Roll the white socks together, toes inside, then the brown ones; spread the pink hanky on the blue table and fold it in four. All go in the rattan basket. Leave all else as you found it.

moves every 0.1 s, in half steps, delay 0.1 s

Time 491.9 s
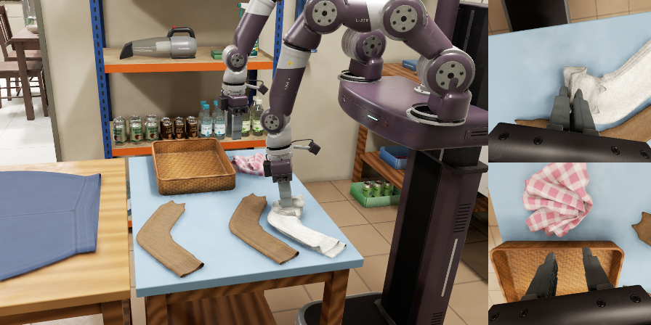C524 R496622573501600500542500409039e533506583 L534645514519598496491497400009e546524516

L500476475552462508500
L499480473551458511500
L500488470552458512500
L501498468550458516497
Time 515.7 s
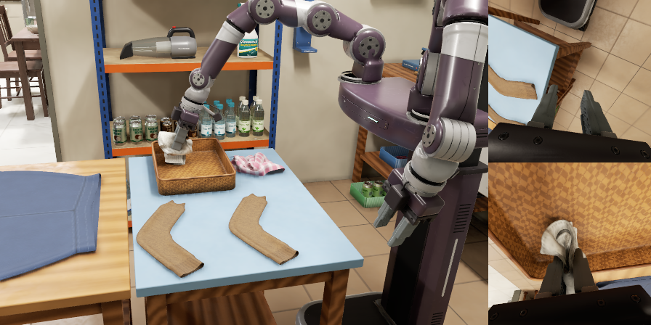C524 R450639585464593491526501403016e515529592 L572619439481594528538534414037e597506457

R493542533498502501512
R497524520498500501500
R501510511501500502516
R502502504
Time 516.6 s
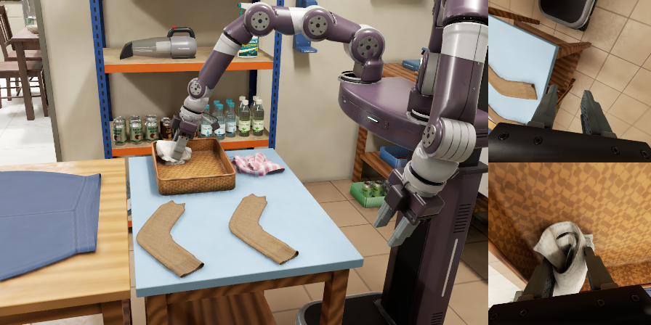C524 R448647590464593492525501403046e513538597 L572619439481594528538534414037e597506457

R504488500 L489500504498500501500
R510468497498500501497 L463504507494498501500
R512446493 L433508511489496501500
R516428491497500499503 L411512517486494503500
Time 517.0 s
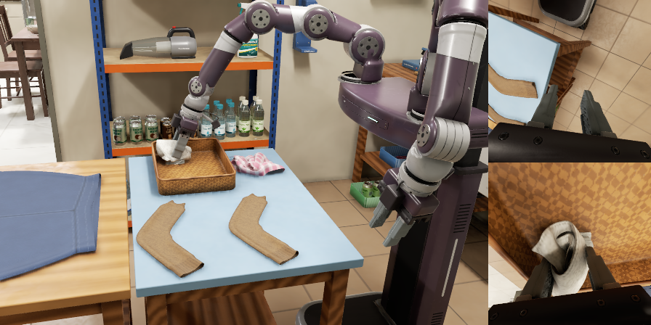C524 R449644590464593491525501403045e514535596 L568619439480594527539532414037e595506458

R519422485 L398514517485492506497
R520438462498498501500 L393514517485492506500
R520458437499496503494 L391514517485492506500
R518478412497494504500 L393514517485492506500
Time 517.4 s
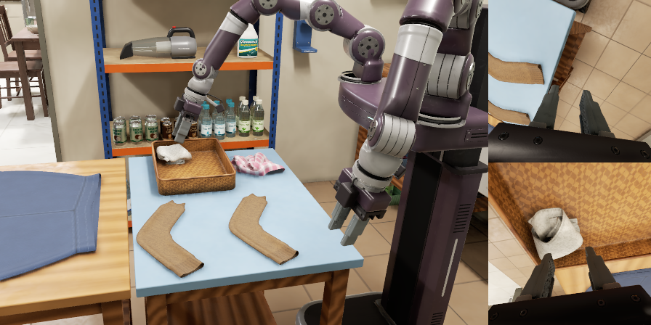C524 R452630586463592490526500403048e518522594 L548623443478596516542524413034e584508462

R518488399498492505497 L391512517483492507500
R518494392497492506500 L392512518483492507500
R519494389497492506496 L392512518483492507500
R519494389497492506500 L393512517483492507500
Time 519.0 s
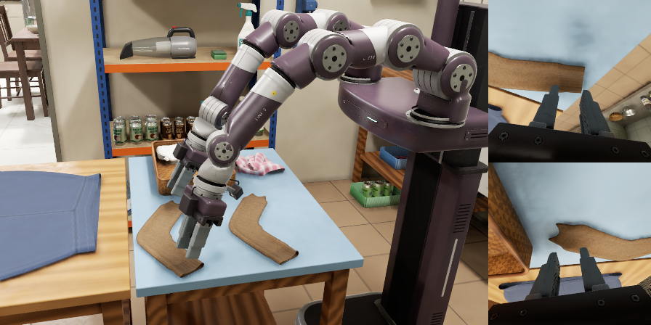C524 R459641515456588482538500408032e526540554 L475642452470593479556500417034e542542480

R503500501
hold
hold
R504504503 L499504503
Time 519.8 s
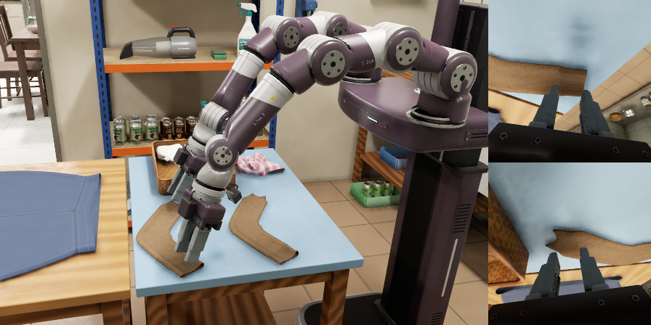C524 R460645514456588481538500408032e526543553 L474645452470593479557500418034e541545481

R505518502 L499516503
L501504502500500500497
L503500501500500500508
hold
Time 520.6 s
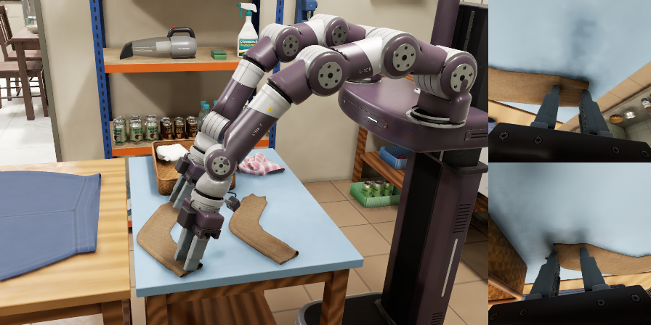C524 R461650514456588481538499408032e525548553 L474649453470593479557500418032e541550481

R504500503
R504502503 L502502504
R503504501 L502504504
R503506501
L503506501
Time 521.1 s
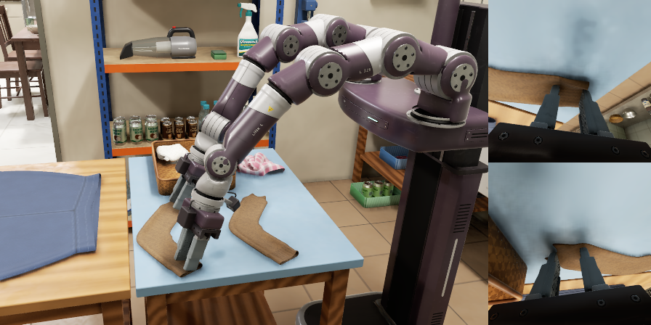C524 R461650514456588481538499408032e526548553 L474649453470593479557500418032e541550481

R502506504
R503508501502500499490 L502506504500500500490
R505506497 L499506507
R506506494502500499490 L498508508500500500490
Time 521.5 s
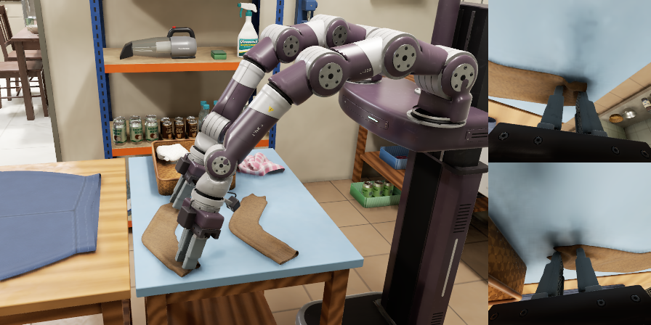C524 R461650514456588481538499408022e525548553 L473649453470593479557500418022e541550481

R505506493502500499490 L497508511
R506506494500500500494 L497506511502500499494
R508508493500500500494 L497506511501500497494
R506508494
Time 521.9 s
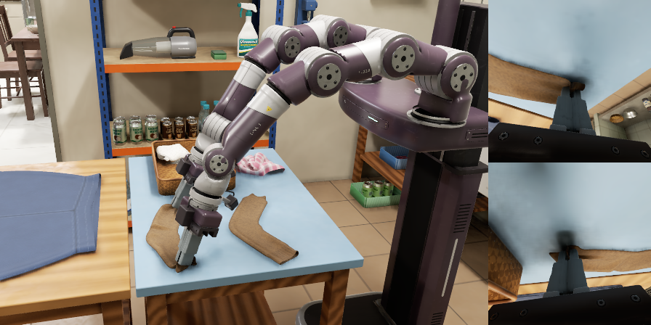C524 R461650512456588481538499408004e526549552 L472649455470593479557500418003e540551482

L500506504500500500500
hold
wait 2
R504504503 L504504503
R506498503 L505496502
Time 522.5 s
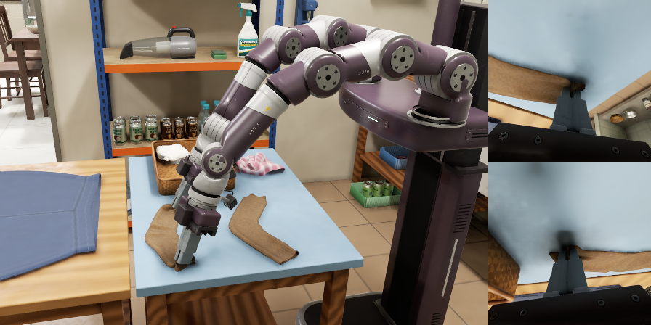C524 R462650512456588481538500408004e526549551 L472649455470593479557500418003e540551482

R509476504 L509474504
R517450507502500499500 L516450505
R536438512503500494500 L533438510503500496500
R558446518507500487500 L553446514507500492500
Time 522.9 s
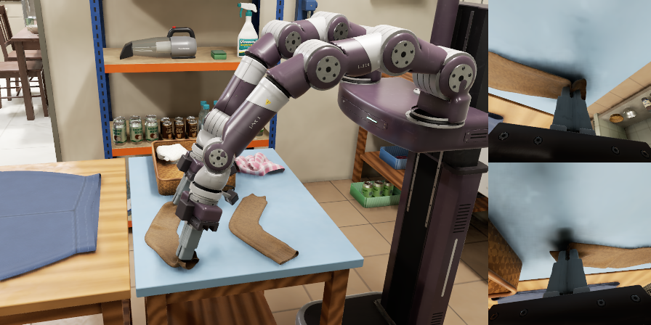C524 R463646512456588482538500408004e527543551 L473645455470593479557500418003e541545483

R583468527510500476500 L580466520512500484500
R603488535512500468500 L600484525515500478500
R613498536515500465500 L608494527518500474500
R618498536516500462500 L612496530518500474500
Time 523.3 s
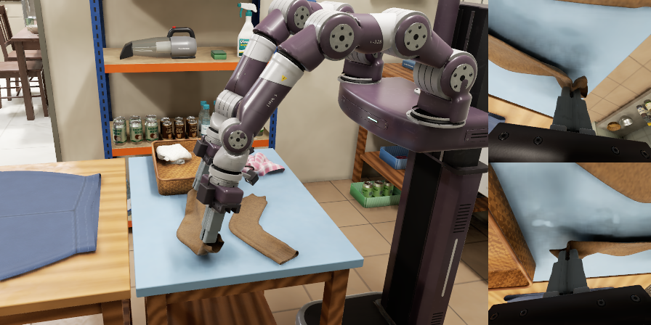C524 R478638517469594487538500408004e531529552 L488638459479597486557500418003e545531482

R618496536516500462500 L614496529518498474500
R611500535515500465500 L608498527516500475500
R592514530511500474500 L590512523513500482500
R573530524507500483500 L571528518507500487500
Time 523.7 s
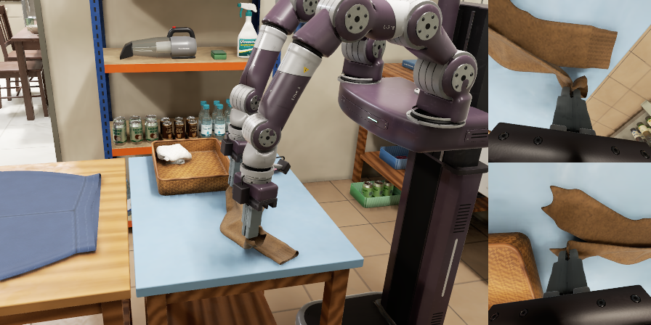C524 R501638524493600498538500408004e535522551 L510637464496600497557500418003e550523480

R554542519503500489500 L553542514
R540546515502500495507 L541546512503500496508
R527534512 L529534507
R518520513500500500513 L521520500500500500513
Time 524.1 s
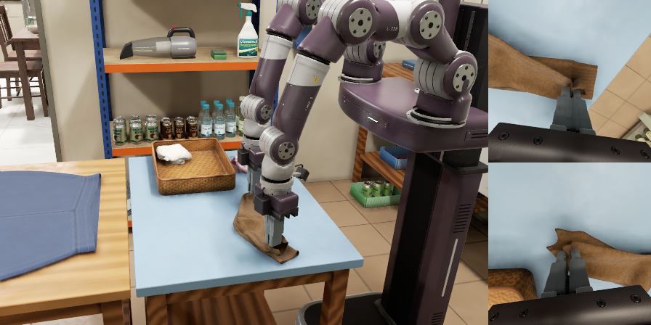C524 R513646528501600501538500408011e536525549 L522645467501600501557500418011e551525478

R511506512 L513504495
R508498514500500500507 L512498493500500500507
R506490519 L514488488
R507480526498500501504 L518480483500500500504
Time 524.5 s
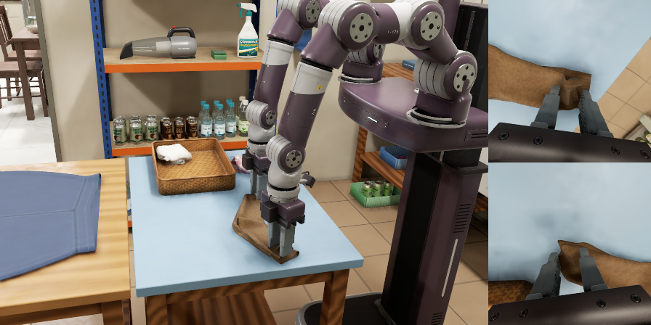C524 R516649530502600501538500408031e536526549 L525648466501600501557500418031e551527477

R505458522 L514458488
R503440519500500500500 L505442502500502500503
R493438524502502499500 L495444532499512498500
R483446539502504499503 L486460562498522496504
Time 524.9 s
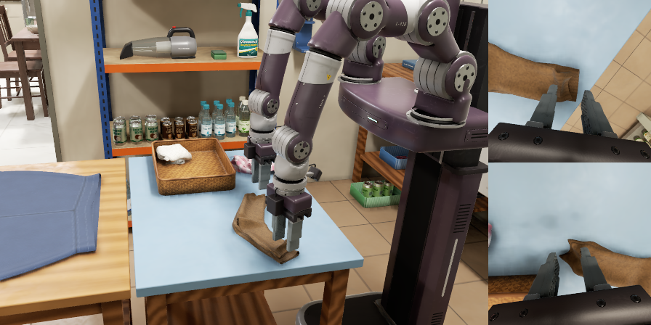C524 R516641534501600500538500408035e537519552 L528640464501600501556500417038e555520476

R473458554500508500500 L475478587500530496500
R468466563500510500500 L472492600500534496503
R466470567500510500500 L472496607501538497500
R469470567501508502500 L474498606501540497504
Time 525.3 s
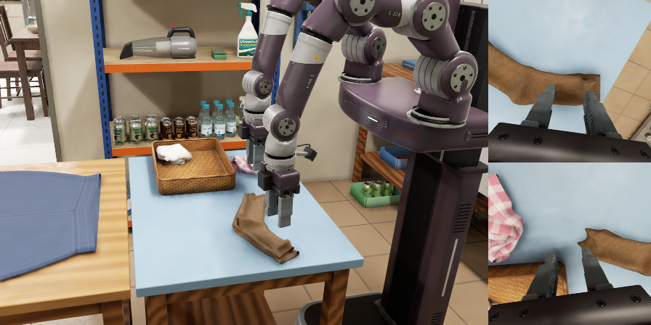C524 R511632544501600500534500406038e536511561 L523635479504600500539498408045e553516488

R470470566501508502500 L474496606503538496500
R469470565503508501500 L474498606503538496504
R469474560503502501500e488482541 L478508601500536500500
R473482556500496500500e487490535 L482518596498534501504
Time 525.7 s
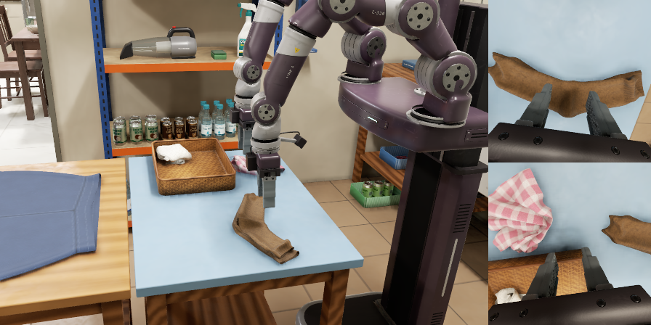C524 R504626557501600500528500404038e534506572 L518634501506600498513498401053e549517503

R477488549500488500500e488494532 L486526595497532504500
R479492546503484501500e490498528 L486530592498532505504
R481492540503484501500e492498523 L489528584498530505500
R484494534501486502500e492500523 L493526575498526505500
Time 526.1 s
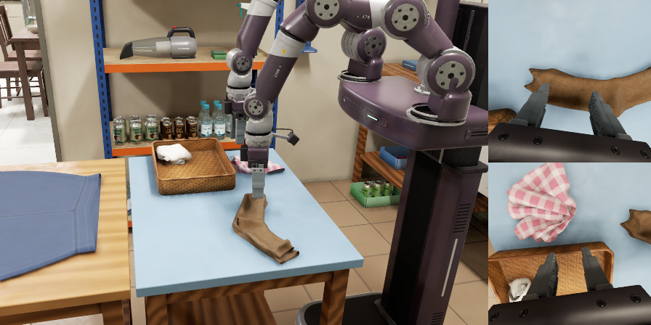C524 R499623568501600500535500406038e532504579 L514639520504600495489495401061e547522517

R489494522500490500500 L496518550498518505500
R495496512500494500500 L498510526
L500504509501504502500
hold
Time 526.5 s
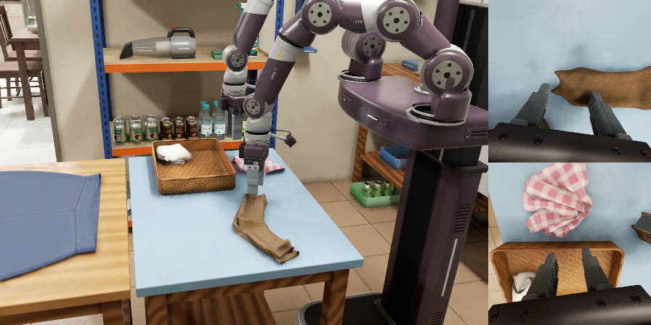C524 R496622573501600500542499409038e531504582 L513643531500600492476493403061e547526525

hold
hold
hold
hold
R504498498 L503498496
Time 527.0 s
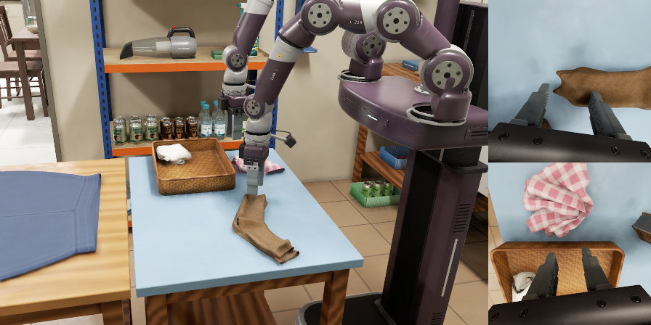C524 R496622573501600500542500409038e531504582 L513644532500600493475493403061e547526525

R504498495
L503498496
hold
hold
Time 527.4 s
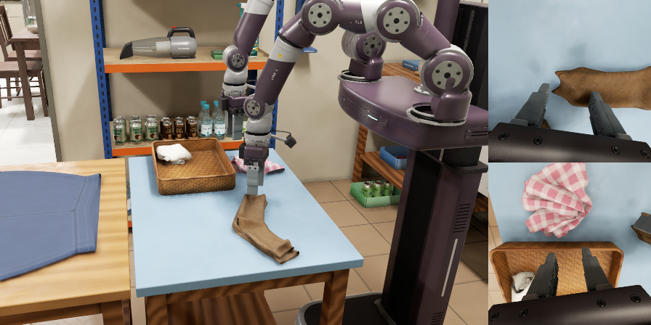C524 R496622573501600500542500409038e531504582 L513644531500600493475493403061e547526525

hold
L503504501
L500510500
L498520496
L498526492
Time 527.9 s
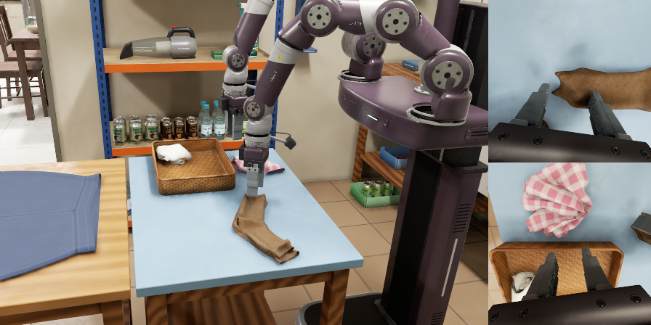C524 R496622573501600500542500409038e531504582 L513645531500600493475493403061e546527525

L501520493
L503508496501500502500
L502500499
hold
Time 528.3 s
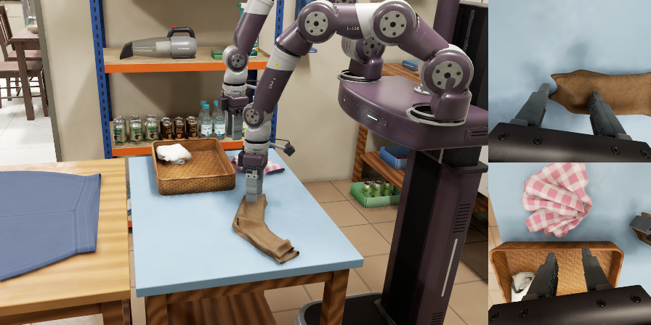C524 R496622573501600500542500409038e531504582 L512649530500600493475493403061e545531525

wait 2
L502500499
L502504499
L502506499
L502506499
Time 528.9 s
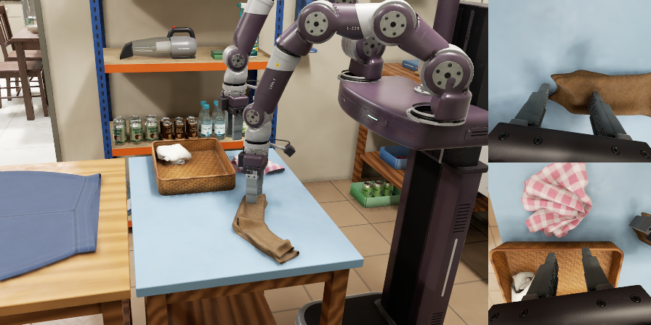C524 R496622573501600500542500409038e531504582 L512649530500600493475493403061e545531525

L502506499
L502506499
L503508496500500500490
R500498500 L501506493500500500490
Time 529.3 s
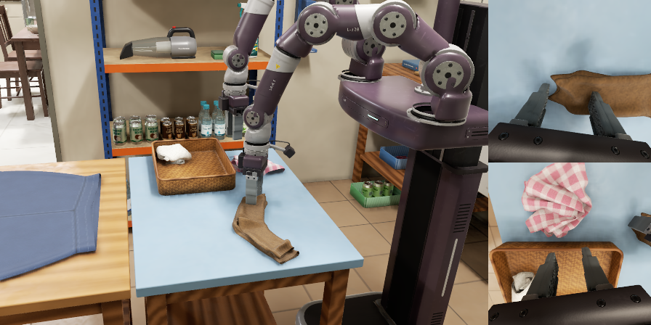C524 R496622573501600500542500409038e531504582 L512650530499600494475494403061e545532525

L501506490497500499490
L500506488497500499490
L502506487497500499490
L501506486500500500490
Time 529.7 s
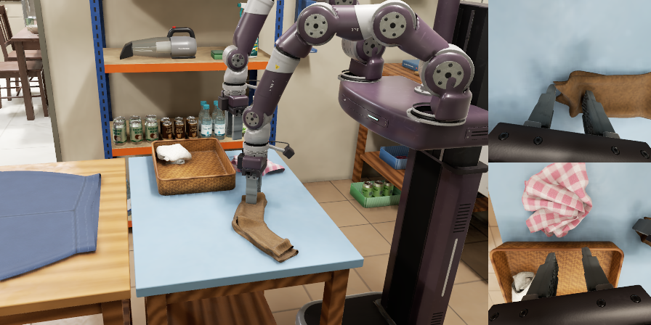C524 R496622573501600500542500409038e531504582 L512650529499600493475494403041e544532524

L503508485500500500490
L502506487499500498490
L503506489497500499490
L503506494500500500490
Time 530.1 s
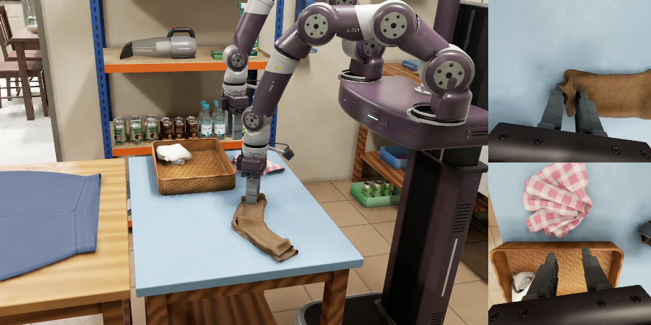C524 R496622573501600500542500409038e531504582 L511650527499600494475494403022e544532522

L505506497500500500490
L505506497499500498494
L506506499499500498494
hold
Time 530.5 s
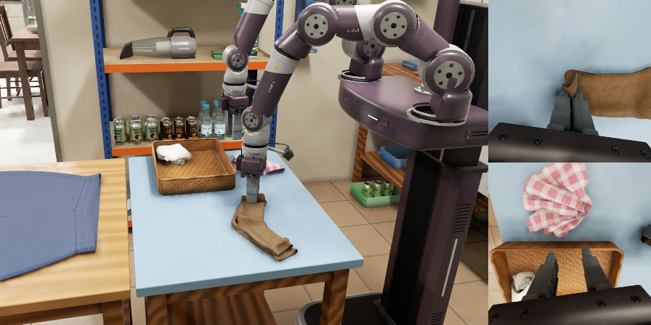C524 R496622573501600500542500409038e531504582 L511650526499600493475493403007e544532522

L502498499500500500500
L504500498502500499500
L504498495506498499500
L503478489514498497500
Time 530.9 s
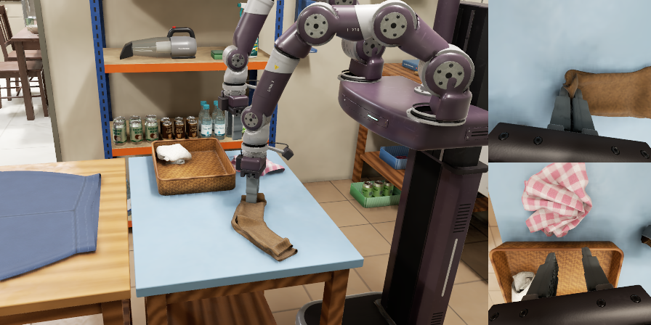C524 R496622573501600500542500409038e531504582 L511650526499600493475493403007e544532522

L501458481526496493500
L499456469543492490500
L497468461555488488500
L491488455560486490500
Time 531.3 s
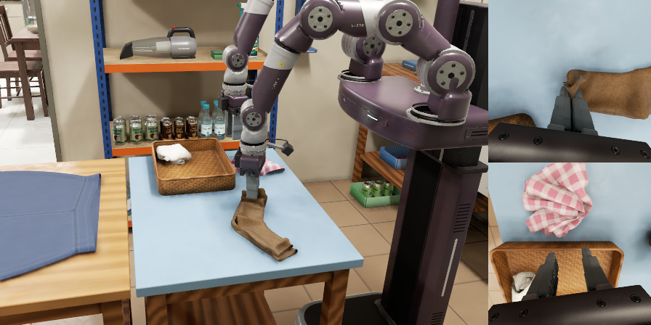C524 R496622573501600500542500409038e531504582 L511644523504599510478511403007e544527512

L488504454560486492500
L492516456552488494500
L496518463539490497512
L499510478522494499500
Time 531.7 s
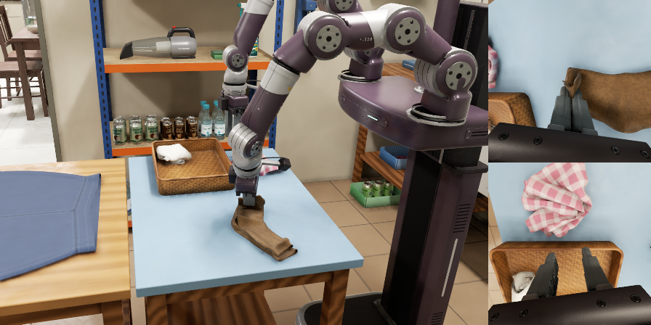C524 R496622573501600500542500409038e531504582 L509644514508587548489549414007e542536492

L499500489509498500513
L499490487
L497484479
L496474463496500500500
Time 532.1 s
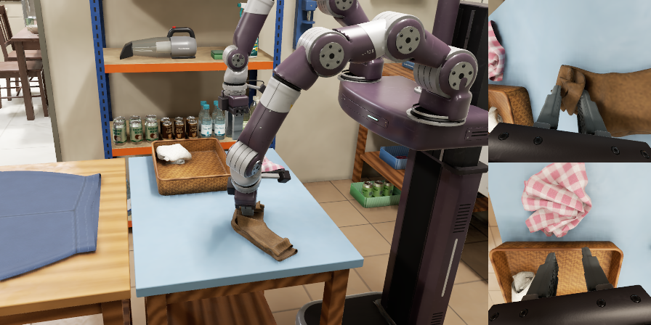C524 R496622573501600500542500409038e531504582 L508645510507582557492558419028e542541486

L496466459488502502500
L500462484466508505500
L506466519442512507508
L508478539429510507500
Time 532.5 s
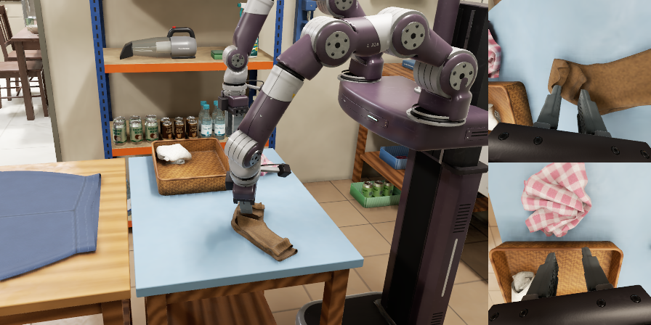C524 R496622572501600500542500409038e531504582 L507639503507587548489549413028e544533486

L506492545424504507512
L502506542425498509500
L500514537429494512500
L500512525451494511500
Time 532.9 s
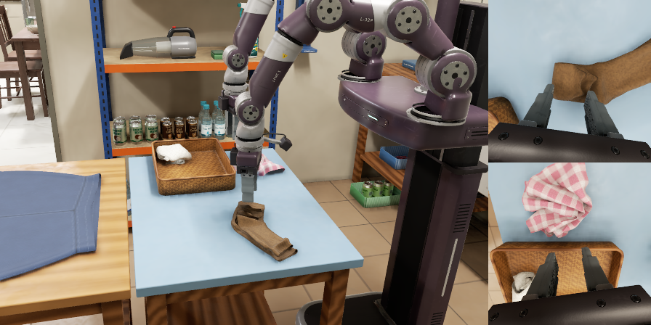C524 R496622573501600500542500409038e531504582 L509637511503600499485499401048e545522509

L501504513473498508500
L503500505488500502500
L503500501496500500503
hold
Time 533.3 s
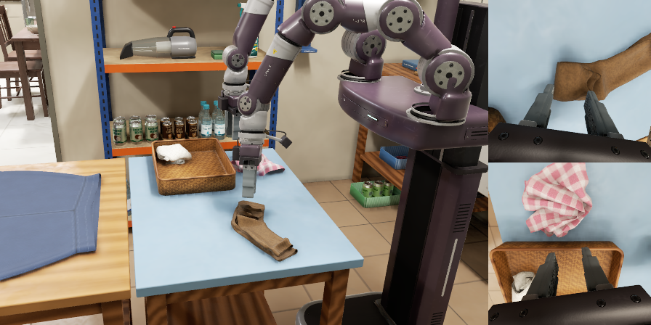C524 R496622573501600500542500409038e531504582 L508639514498597474488474404048e546525520

hold
hold
L503498501
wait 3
L502502499
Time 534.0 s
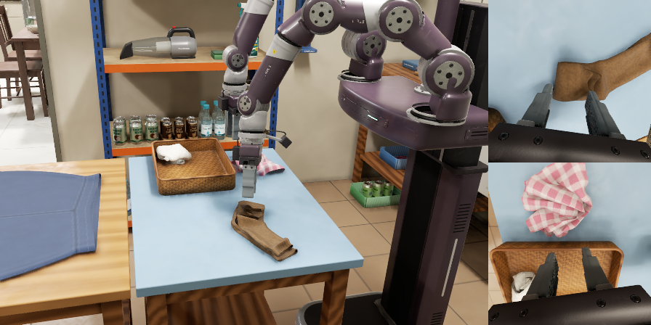C524 R496622573501600500542500409038e531504582 L508639515498597474488474404051e546525521

L503510501
L503528501
L503540501501502502500
L503540496
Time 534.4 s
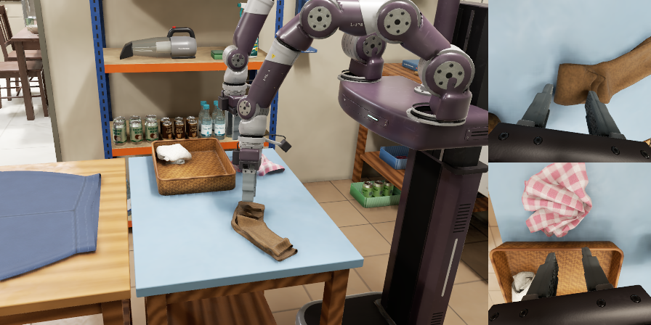C524 R496622573501600500542500409038e531504582 L508643515499597474488474404051e545528521

L501528493501500502489
L501514490
L501504490498500501490
L501502490498500501490
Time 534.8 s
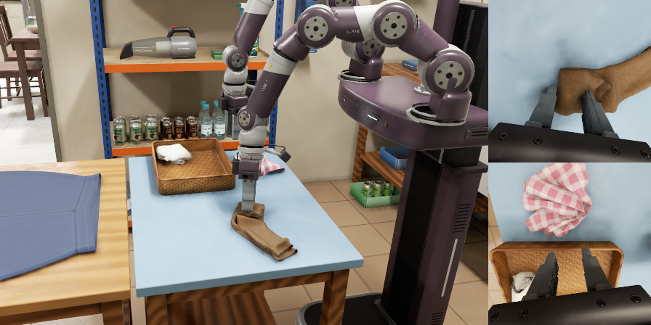C524 R496622573501600500542500409038e531504582 L508649513498597475487475404030e544533520

L501502490500500500490
L500500488500500500490
L500500488500500500490
L500502488500500500490
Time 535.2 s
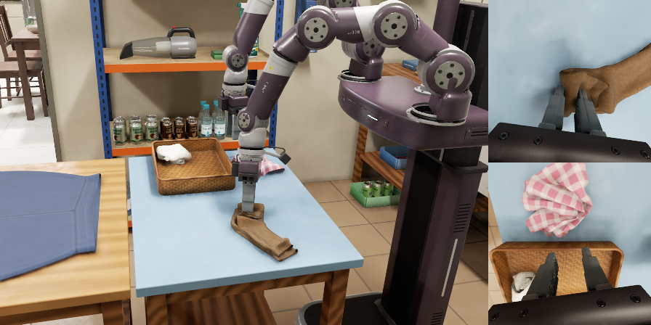C524 R496622573501600500542500409038e531504582 L508649511498597474487474404010e543534519

L501502490501500502495
L502500495501500502495
L503500496500500500495
hold
